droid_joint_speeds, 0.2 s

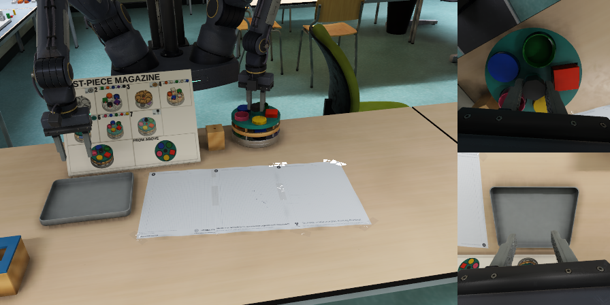R joints 7 48 -9 78 -16 51 -4, 553 -319 172, 0 0 -100, 1 -100 0, 55. L joints 20 36 8 135 -80 25 -151, 305 245 117, 0 0 -100, 58 82 0, 34. Torso joints 580. Base. Camera 1516 -111 722, -83 17 -53, 22 97 -3

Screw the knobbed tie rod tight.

[0.00, 0.00, 0.00, 0.00, 0.00, 0.00, 0.00, 0.50, 0.00, -0.03, 0.01, 0.01, 0.06, 0.01, -0.02, 0.56, 0.000, 0.000, 0.000, 0.00]
